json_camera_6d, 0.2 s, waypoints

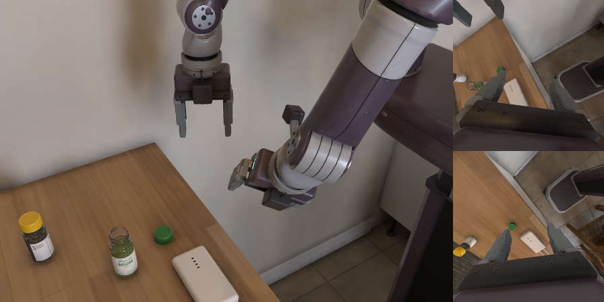R -40 -43 815, 1 80 60, 100 -3 1, 73. L 59 67 728, -24 30 93, 93 33 13, 89. Camera 674, -1 -80 -60
{"right": {"position": [-0.040, -0.043, 0.815], "rotation": [-0.024, -0.599, 0.801, 1.000, -0.026, 0.011], "gripper": 0.073}, "left": {"position": [0.059, 0.067, 0.728], "rotation": [0.270, -0.895, 0.356, 0.933, 0.334, 0.132], "gripper": 0.089}}

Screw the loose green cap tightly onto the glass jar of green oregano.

{"right": {"position": [-0.064, -0.016, 0.813], "rotation": [-0.240, -0.581, 0.778, 0.971, -0.149, 0.188], "gripper": 0.064}, "left": {"position": [0.025, 0.079, 0.747], "rotation": [0.124, -0.962, 0.244, 0.923, 0.202, 0.327], "gripper": 0.078}}
